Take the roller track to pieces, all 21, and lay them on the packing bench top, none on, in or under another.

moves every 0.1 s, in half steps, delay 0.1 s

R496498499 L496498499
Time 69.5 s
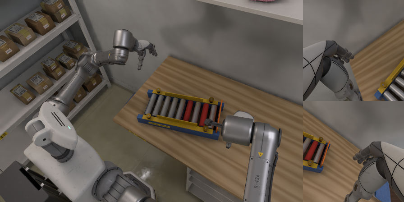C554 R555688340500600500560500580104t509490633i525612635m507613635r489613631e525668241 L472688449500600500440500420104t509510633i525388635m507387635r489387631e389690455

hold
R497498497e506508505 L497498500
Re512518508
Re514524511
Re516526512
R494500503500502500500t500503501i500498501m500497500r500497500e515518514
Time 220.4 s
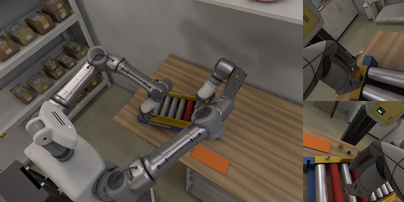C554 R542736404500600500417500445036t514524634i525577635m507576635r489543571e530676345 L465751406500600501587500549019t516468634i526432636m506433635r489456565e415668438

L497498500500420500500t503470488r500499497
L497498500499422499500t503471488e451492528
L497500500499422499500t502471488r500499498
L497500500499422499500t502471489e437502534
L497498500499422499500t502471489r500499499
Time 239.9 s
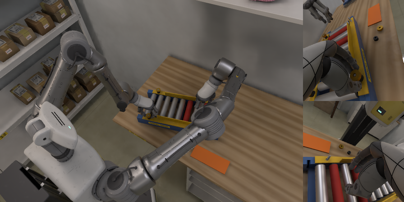C554 R542736404500600500417500445036t514524634i525577635m507576635r489543571e530676345 L465751407500600500400500509029t515473634i526428635m507428635r489454561e413619402

Lt500502500m500496500r500502507
Li499499500r500501505
Lr500500504
L497498497500512500500
L497498497500530500500
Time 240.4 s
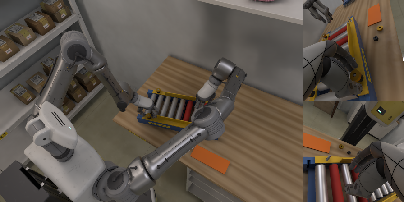C554 R542736404500600500417500445036t514524634i525577635m507576635r489543571e530676345 L465751407499600500401499510039t514477634i525422635m507422636r489457571e413619402

L497498497499554499500
L497500494497578500500
L498500496497588500500
L499498507500586497500e364686702
L498496517501582496500
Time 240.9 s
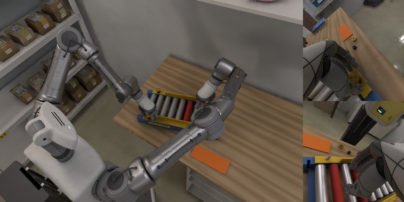C554 R543736404500600500416500445036t514524634i525577635m507576635r489543571e530676345 L465752405498600500424499565039t514477634i525422635m507422635r489456571e394632433

L496496507499586499500e464672587
L497496500497592500500e518630539
L500496494496594502500
L500498494497594503500e569568491
L498498496499594501500
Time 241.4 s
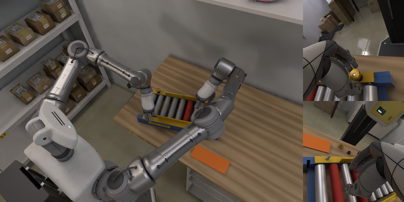C554 R542736404500600500417500445036t514524634i525577635m507576635r489543571e530676345 L465751407500600501495499600039t514477634i525422635m507422635r489456571e387669454

L500498494499596501500e584534469
L498498496500596503500
L498498496501594501500e578516461
L498498496501594501500e575498455
L498498496501596501500e568492454
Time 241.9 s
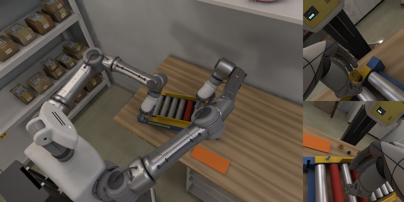C554 R542736404500600500417500445036t514524634i525577635m507576635r489543571e530676345 L465751407501600500572499569039t514477634i525422635m507422635r489456571e405677447

L498498496501596501500
L498498496501596501500e550478459
L497498497501594501500e541466462
L496496496503594500500e530462465
L496498496503596500500e520462470
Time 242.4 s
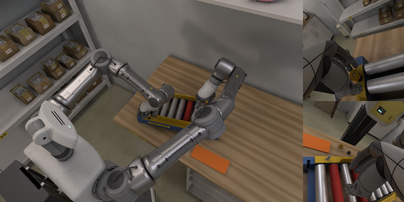C554 R542737404500600500417500445036t514524634i525577635m507576635r489543571e530675345 L465751407500600499598499481039t514477634i525422635m507422635r489456571e419670436

L497498497503588500500
L497498497501570501500e503486494
L496500499500548500500
hold
L497498497500506500500
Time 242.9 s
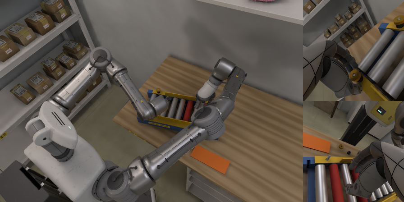C554 R542736404500600500417500445036t514524634i525577635m507576635r489543571e530676345 L465751407500600500574500433039t514477634i525422635m507422635r489456571e419666434

L497498497
hold
Lt500497500i500503500m500503500
Lt501495500i500505500m500505500
L497498500i500505500m500505500
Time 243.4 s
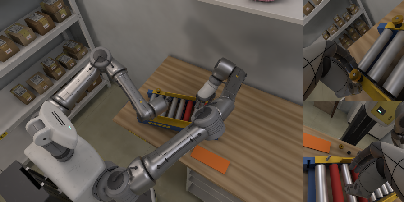C554 R542736404500600500417500445036t514524634i525577635m507576635r489543571e530676345 L465751406500600500574500433036t514475634i525423635m507423635r489456571e420666434

Lt501496500i500505500m500505500
Lt501496500i500505500m500505500
Li500505500m500505500
Lt501496500i500505500m500506500
Lt500498499i500502499m500502499
Lt501486496i499507498m499507497r500500498
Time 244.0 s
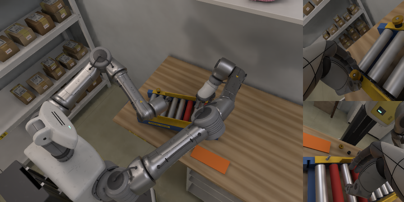C554 R542736404500600500417500445036t514524634i525577635m507576635r489543571e530676345 L465751406500600500574500433022t515470634i526431636m507431636r489456571e420666434

Lt503474491i498512496m499512494r500500497
L499498499501494499500t503470489i498514495m499515493r500500497
L497498500501480499500t503472490i498514495r500500497
L497498500500460500500t503471489i498516495m500515494r500500497
L497498500500440500500t503471489r500500497
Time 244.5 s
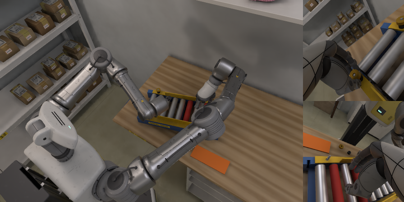C554 R542736404500600500417500445036t514524634i525577635m507576635r489543571e530676345 L465751406500600500580500441019t516467634i526432635m506432635r489456567e420666433

L497498500500426500500t503471489i497515495r500500497e501508501
L497498500499420499500t503471489r500499497
L497498500499420499500t503471489r500499497e490508510
L497500500500420500500t503471489
L497498500500420500500t503471489r500499498e481508518
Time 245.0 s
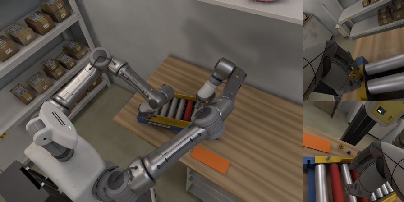C554 R542737404500600500417500445036t514524634i525577635m507576635r489543571e530676345 L465751406500600500600500505019t516467634i526433635m507432635r489455562e419667435

L497498500499422499500t503471489
L497500500499422499500t503471489r500498499e468502528
L497498500499420499500t503471489
L497500500500420500500t503471489e457496528
L497500500499422499500t503471489
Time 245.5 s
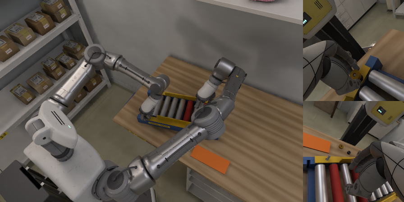C554 R542736404500600500417500445036t514524634i525577635m507576635r489543571e530675345 L465751407500600501571499570019t516467634i526433635m507433635r489453560e411667441

L497498500499422499500t503470489e450488527
L497500500499420499500t503470489e440498531
L497500500499420499500t503470489
L497500500499422499500t503470489
L497500500501422499500t503470489
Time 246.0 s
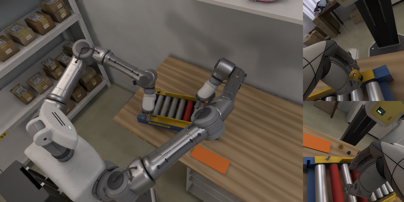C554 R542736404500600500417500445036t514524634i525577635m507576635r489543571e530676345 L465751407499600500499500600019t516467634i526433635m507433635r489453560e393663449

L499500499501422499500t503470488e456452503
L497500500500422497500t503471488
L497500500500422497500t503470488m499513494
L498502496499422499500t503471488
L500502494500422500500t503471489
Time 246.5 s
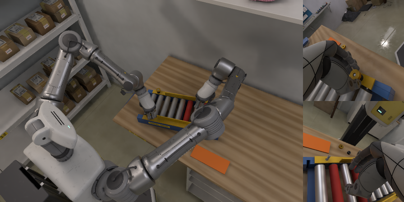C554 R542736404500600500416500445036t514524634i525577635m507576635r489543571e530676345 L465751407499600500439500579018t516467634i526433635m507433635r489453560e386649447

L498500496500422500500t503470489
L498500496503420500500t503469488
L499500499504426501500t503469488i498513495
L499500499504442501500t503469488m499512495e587464367
L499500499503462500500t503469488
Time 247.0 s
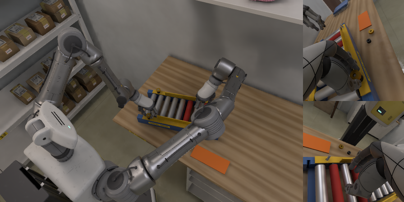C554 R542736404500600500417500445036t514524634i525577635m507576635r489543571e530676345 L465751407500600499401500517018t515468634i526434635m507434635r489453560e409620409

L499500499503482500500t503469488
Lt503469488
L499500499t503469488
Lt503469488
Lt502481494i498508497m500507497
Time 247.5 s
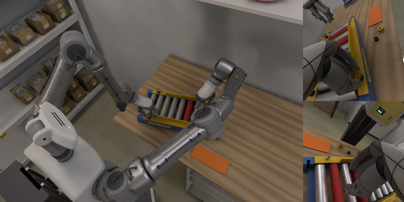C554 R542736404500600500417500445036t514524634i525577635m507576635r489543571e530676345 L465751407500600499400500509018t516468634i526434635m507434635r489453560e412619402

Lt500497500i500501500m500501500
Lt500501500i500499500m500499500
hold
Li500499500m500499500
Lt500500499i500499500m500499500
Lt500503500i500496500m500496500
Lt499506500i500492500m500492500r500502504
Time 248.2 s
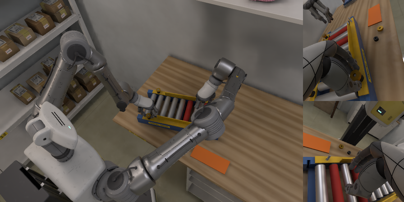C554 R542736404500600500417500445036t514524634i525577635m507576635r489543571e530676345 L465751407500600500400500509024t515471634i527431635m507431635r489453560e413619402

Lt499507500i499492500m500492500r500501505
Lt499504500r500501506
Lt500501500r500501506
Lt500499500m500499500
L496498499500506500500r500501503
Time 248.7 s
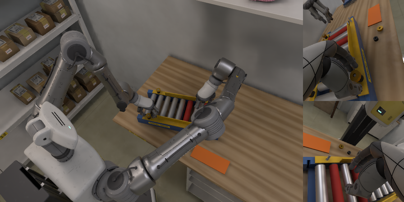C554 R542736404500600500417500445036t514524634i525577635m507576635r489543571e530676345 L465751407500600500400500509039t514477634i526423635m507423635r489455569e413619402

L497498497500524500500r500501502
L497500497500548500500
L498500496497572500500
L498500496497586500500m501496501
L499500504500588497500m500498501e360674712
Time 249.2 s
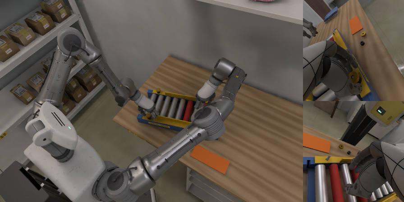C554 R542736404500600500417500445036t514524634i525577635m507576635r489543571e530676345 L465752405499600499412499548038t514477634i526422635m507423635r489457571e403624419

L496496513501586496500e393700666
L496494510499588499500
L496496502497592500500e504644551
L499496499497594500500
L500498494497594500500e566570494
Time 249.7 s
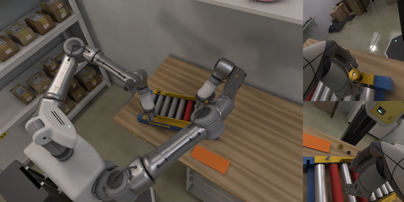C554 R542736405500600500417500445036t514524634i525577635m507576635r489543571e530675345 L465751407501600501484499599038t514477634i526422635m507422636r489457571e386668454

L498498496497594503500
L498498496500596503500e584538472
L498498496500596503500
L500498494501594501500e578518461
L498500496501594501500e575502455
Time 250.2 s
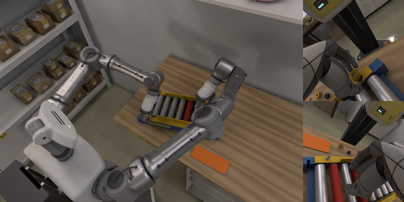C554 R542736404500600500417500445036t514524634i525577635m507576635r489543571e530675345 L465751407501600500557500582038t514477634i526422635m507422636r489457571e401676449

L497498497501596501500e568492454
L498496496501596501500
L498496496501594501500e550480459
L497498497501594501500e543468461
L497498497503596500500e530474471
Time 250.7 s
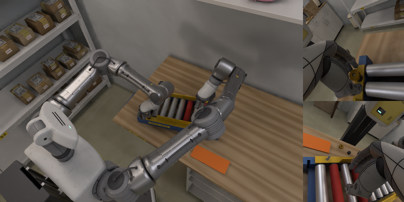C554 R543736404500600500417500445036t514524634i525577635m507576635r489543571e530676345 L465751407501600499599499510038t514477634i526422635m507422636r489457571e415674439

L497498497503596500500e522466471
L497500497501590501500e515464476
L496498496501574501500
L497496497501552499500
L496498499501528499500
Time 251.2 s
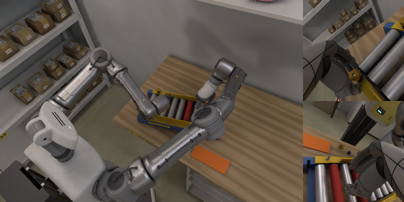C554 R543736404500600500417500445036t514524634i525577635m507576635r489543571e530676345 L465751406500600500579500438038t514477634i526422635m507422636r489457571e420666433

hold
hold
Li500499500m500501499
Lt500497500i500503500m500504499
Lt501496500i500504500m500505500
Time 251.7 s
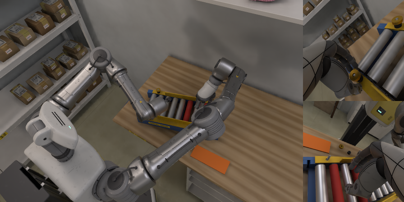C554 R543736404500600500417500445036t514524634i525577635m507576635r489543571e530676345 L465751406500600500574500433037t514476634i526423635m507423635r489457571e419666434

Lt501496500i500504500
Lt501496500i500504500m500504500
Li500504500m500505500
Lt500497500i500504500m500505500
Lt500497500i500504500m500505500
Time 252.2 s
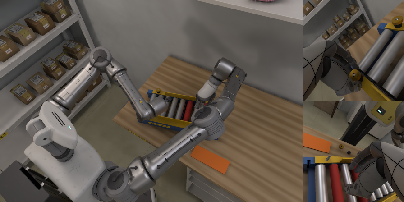C554 R542736404500600500417500445036t514524634i525577635m507576635r489543571e530676345 L465751406500600500574500433025t515471634i526429635m507430635r489457571e419666434

Lt501497500i500504500m500499500
L499500499500490500500t499500500i499500500m500501499
L499500499500474500500t501488497i499505498m500507497r500500499
L497500500500454500500t502480494i499509497m500512496r500500497e506506497
L497498500500434500500t502480494i499510497m499512496
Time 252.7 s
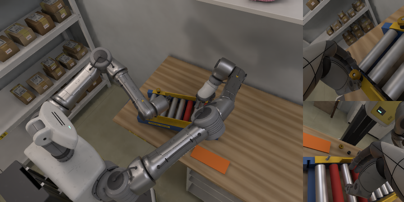C554 R542736404500600500417500445036t514524634i525577635m507576635r489543571e530676345 L465751406500600500585500447020t516468634i526432635m507432635r489456570e420666433

L499498499500424500500t502479493i498510497r500500497
L497498500500420500500t502476491i498511496m499513494r500500497e495510509
L497498500499420499500t502474490i498513496m500514494r500500497
L497498500499422499500t502473489i498514495r500500497e484508517
L497498500500422500500t502473490m500514494r500499497
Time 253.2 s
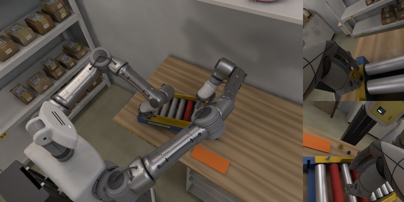C554 R543736404500600500417500445036t514524634i525577635m507576635r489543571e530675345 L465751406500600500600500509018t516467633i526432635m506432635r489456565e419668435

L497498500500420500500t502473490r500499497e474504522
L497498500499420499500t502473490r500499497
L496498499499422499500t502473490r500499498e460498528
L496498499499422499500t502473490
L499498499499422499500t502472489r499498499e451490528
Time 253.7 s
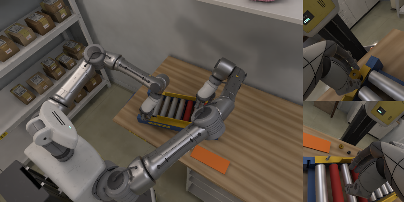C554 R542736404500600500417500445036t514524634i525577635m507576635r489543571e530676345 L465751407500600501568500573018t516467634i527433635m507433635r489455561e410667441

L497498500499422499500t502472489
L496500499499422499500t502472489e437502534
L496498499499422499500t502473489
L496498499499420499500t502472489
L497498497501420499500t502472489e448462509
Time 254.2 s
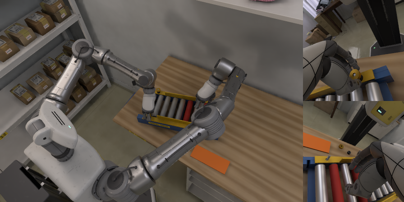C554 R542736404500600500417500445036t514524634i525577635m507576635r489543571e530676345 L465751407499600500503500600018t516467634i527433635m507433635r488453560e395664449

L497498497501422499500t502472489e460444495
L497498497500422497500t502472489e468440487
L497500497500422497500t502472489
L497500494500422500500t502472489
L498500493500422500500t502472489
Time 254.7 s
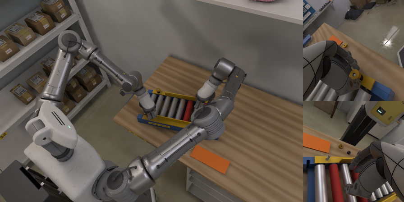C554 R542736405500600500417500445036t514524634i525577635m507576635r489543571e530676345 L465751407500600500435500576018t516467634i527433634m507433635r488453560e386648446

L498500493500422500500t502471489i497512496
L498498496503422500500t503470489m500512495
L497498497504432501500t503470489i498510497m500511495
L496498499506448500500t503470488e583470377
L497500500504468501500t502470489i498511496
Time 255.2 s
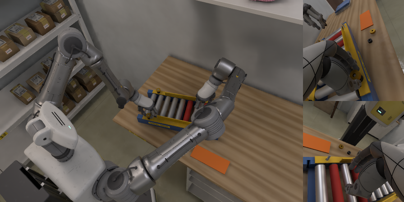C554 R542736404500600500417500445036t514524634i525577635m507576635r489543571e530676345 L465751407500600499401501515018t516468634i526434635m507433635r488453560e410620407

Lt502471489
L499500499501498501500t502471489
Lt502471489
Lt502472490
Lt501486496i499506498m500506498
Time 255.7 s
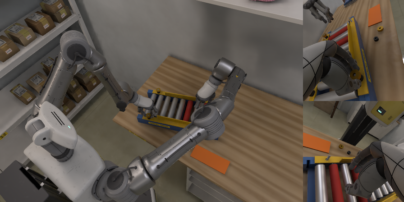C554 R542736404500600500417500445036t514524634i525577635m507576635r489543571e530676345 L465751407500600499400500509018t516468634i526433635m507433635r488453560e413619402

Lt500500499i500499500m500500501
Lt500501500m500499500
Li500499500
Li500499500m500499499
Lt500500499i500498500m500498500
Lt499504500i500495500m500494500r500501501
Lt499508500i500492500m500491500r500502505
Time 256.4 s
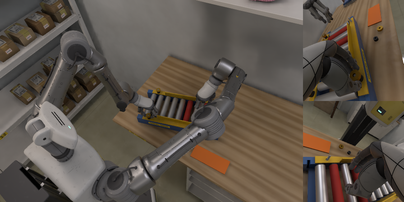C554 R542736404500600500417500445036t514524634i525577635m507576635r489543571e530676345 L465751407499600500400500509024t515471634i526431635m507431635r488453560e413619402

Lt499506500r501503507
Lt500502500i499496500r501502507
Li499498501r500501506
hold
L497498497501512499500r500500502
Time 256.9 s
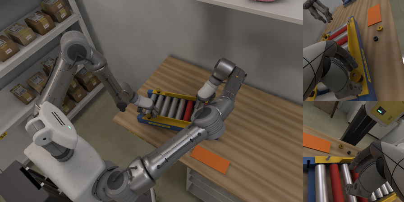C554 R542736404500600500417500445036t514524634i525577635m507576635r489543571e530676345 L465751407499600500400499509039t514477634i526422635m507422635r489457569e413619402

L497498497500530500500
L497498497497554500500
L498500496497578500500m500498501
L499500499499588499500e363632709
L499498507501586499500
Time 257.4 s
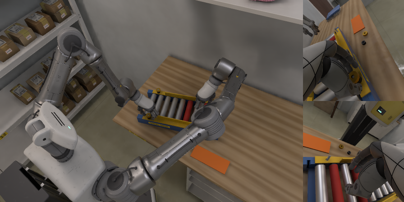C554 R542736404500600500417500445036t514524634i525577635m507576635r489543571e530676345 L465751405499600499411499545038t514477634i525422636m507423635r489457571e401625422

L498494514500584497500e405698650
L496494510499586499500
L496496499497590500500e515628539
L498498496497594500500e550592508
L500498494496596502500
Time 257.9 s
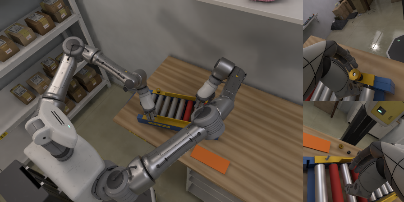C554 R542736405500600500417500445036t514524634i525577635m507576635r489543571e530676345 L464751407500600502478499598039t514477634i525422636m507422636r489457571e387668454

L500498494497594503500e580550479
L498498496499594501500
L498498496501596501500e581522464
L498498496501596501500
L498496496501594501500e575498455
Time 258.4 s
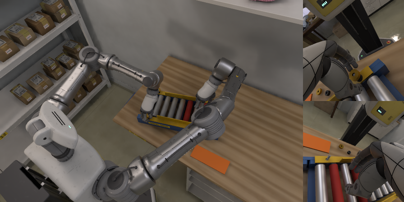C554 R542736404500600500417500445036t514524634i525577635m507576635r489543571e530676345 L465751407501600500553500585039t514477634i525422636m507422636r489457571e401676449

L498498496501594501500e567492456
L498498496501596501500
L497498494501596501500e551478458
L496498496503594500500e543466461
L497498497503594500500e530462465
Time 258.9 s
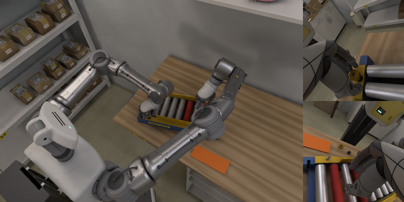C554 R543736404500600500417500445036t514524634i525577635m507576635r489543571e530676345 L465751407501600499599499515039t514477634i525422636m507422636r489457571e416674439

L497498497501594501500e522464471
L497498497501588501500
L497498497503570500500e504486493
L496500499501548499500
L496498499500524500500
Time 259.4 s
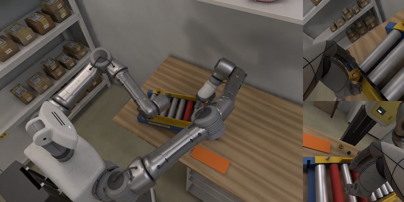C554 R542736404500600500417500445036t514524634i525577635m507576635r489543571e530676345 L465751407500600500578500437039t514477634i525422636m507422636r489457571e420666434

hold
hold
Li500502500m500501500
Lt500497501i500505500m500505500
Lt501496501i500506500m500505500
